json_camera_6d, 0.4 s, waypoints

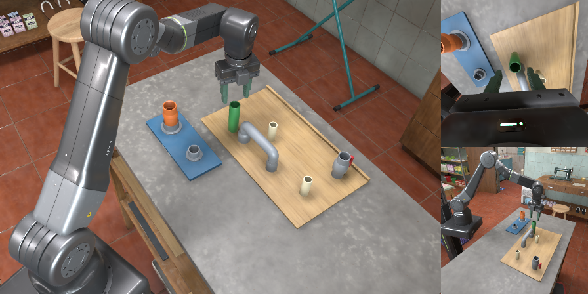R 42 -144 1165, -3 64 77, 93 -27 26, 55. Base. Camera 958, 3 -63 -77
{"arm": {"position": [0.042, -0.144, 1.165], "rotation": [-0.375, -0.722, 0.581, 0.927, -0.274, 0.258], "gripper": 0.055}, "base": [0.000, 0.000, 0.000]}

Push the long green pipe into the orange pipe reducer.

{"arm": {"position": [0.043, -0.107, 1.211], "rotation": [-0.374, -0.722, 0.581, 0.927, -0.273, 0.257], "gripper": 0.055}, "base": [0.000, 0.000, 0.000]}
